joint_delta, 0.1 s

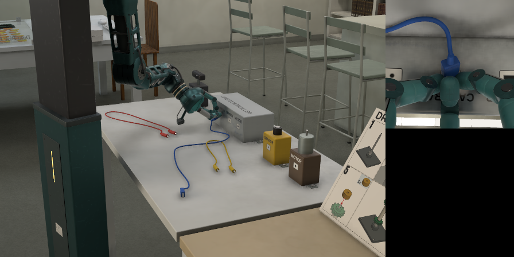R joints -30 1 81 -49 -88 9, 491 32 913, 83 -25 -50, 48 77 42, 10, tips 0 -12 150, 13 7 151, 10 -6 137. Torso joints 836. Base. Camera -765 -1449 1538, 57 75 -34, 79 -61 0

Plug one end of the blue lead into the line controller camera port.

R497494523523477474497t500518488i473484479m500500500 B500500500
